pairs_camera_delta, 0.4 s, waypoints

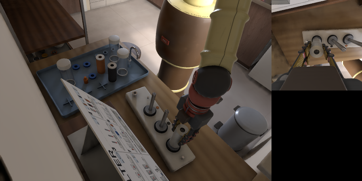R 157 152 639, -8 63 77, -48 -70 53, 42. Base. Camera 720, 8 -63 -77

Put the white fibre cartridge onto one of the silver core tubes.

position x=-1 y=+10 z=+13 rotation rx=-0.3 ry=-0.1 rz=+0.0 grip=-10 | base forward=+0 left=+0 turn_left=+0.0
